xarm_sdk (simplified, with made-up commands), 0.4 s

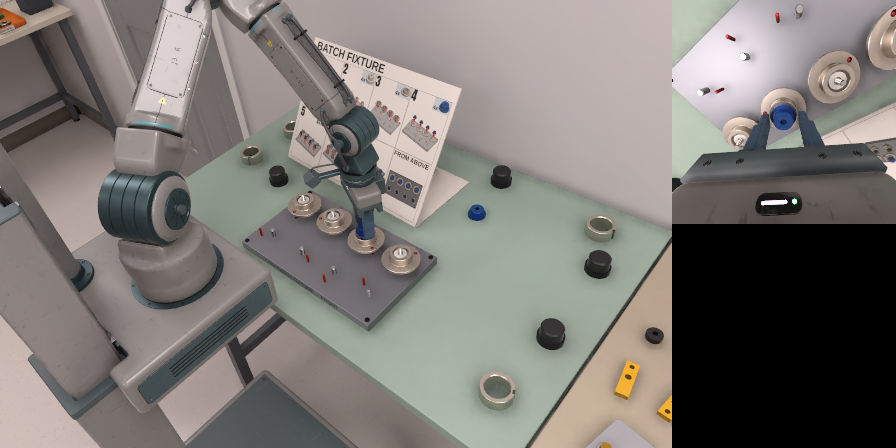R 396 -138 76, 0 0 -100, 48 88 0, 41. Base. Camera -169 -729 850, 47 56 -68, 68 -72 -12
arm.set_servo_cartesian([396.1, -138.5, 76.1, 179.8, -0.1, 151.2])
arm.set_gripper_position(314)
base.move(0.0, 0.0, 0.0)

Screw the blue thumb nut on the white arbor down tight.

arm.set_servo_cartesian([395.8, -139.2, 80.2, 179.9, -0.1, 204.2])
